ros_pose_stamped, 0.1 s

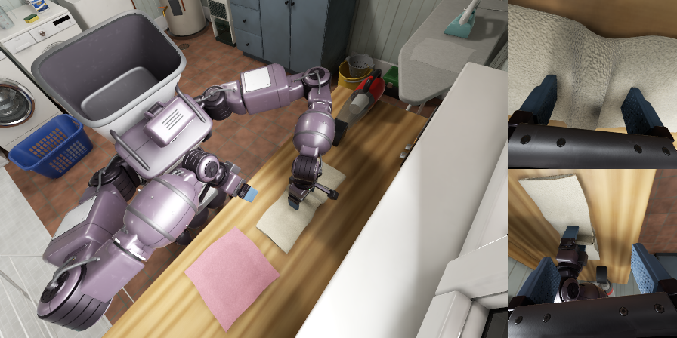R 560 6 190, 21 37 -90, -98 4 -21, 92. L 676 171 20, -1 -1 -100, -2 -100 1, 84. Camera 879 -204 820, -43 37 -82, 76 64 -11
right_pose: {position: {x: 0.5601, y: 0.0058, z: 0.1905}, orientation: {x: -0.691, y: 0.689, z: 0.056, w: 0.212}}
right_gripper: {position: 0.0923}
left_pose: {position: {x: 0.6764, y: 0.1708, z: 0.0198}, orientation: {x: 1.000, y: -0.012, z: -0.004, w: 0.005}}
left_gripper: {position: 0.0842}

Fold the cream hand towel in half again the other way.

right_pose: {position: {x: 0.5604, y: 0.0060, z: 0.1910}, orientation: {x: -0.691, y: 0.689, z: 0.056, w: 0.212}}
left_pose: {position: {x: 0.6743, y: 0.1703, z: 0.0168}, orientation: {x: 1.000, y: -0.012, z: -0.004, w: 0.005}}
left_gripper: {position: 0.0742}
